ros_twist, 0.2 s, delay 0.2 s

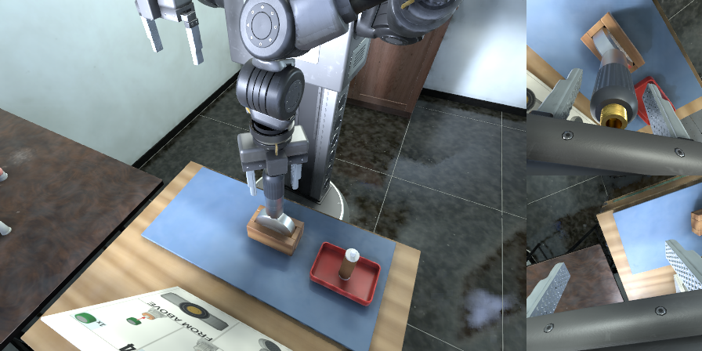R 370 -113 356, 0 0 -100, 0 100 0, 110. L 464 186 199, 0 1 -100, -68 73 1, 70. Camera 761 380 623, -54 -40 -74, -55 83 -4

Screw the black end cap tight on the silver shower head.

right_twist: {linear: {x: 0.000, y: 0.000, z: 0.000}, angular: {x: 0.00, y: 0.00, z: 0.00}}
right_gripper: {position: 0.110}
left_twist: {linear: {x: 0.001, y: -0.003, z: 0.184}, angular: {x: 0.00, y: 0.00, z: 0.00}}
left_gripper: {position: 0.070}
